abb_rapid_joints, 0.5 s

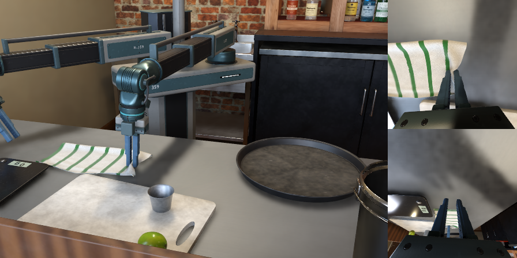R joints 77 143 143 27 -107 -117, 287 -748 969, 36 39 -85, -70 71 3, 19. L joints -50 194 223 4 -89 8, 567 -467 934, -5 -5 -100, 67 74 -7, 7. Torso joints 682. Camera 1454 -768 1407, -81 45 -38, 49 87 0
T_ROB_R: MoveAbsJ [77.3,142.8,142.8,27.4,-107.4,-117.0], vmax, fine, tool0;
T_ROB_R: g_MoveTo 19.4;
T_ROB_L: MoveAbsJ [-49.8,194.5,222.5,3.9,-89.5,8.0], vmax, fine, tool0;
T_ROB_L: g_MoveTo 7.4;
Set_torso [682.2];

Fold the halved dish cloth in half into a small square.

T_ROB_L: MoveAbsJ [-45.4,192.3,220.0,21.1,-89.4,3.2], vmax, fine, tool0;
T_ROB_L: g_MoveTo 4.6;
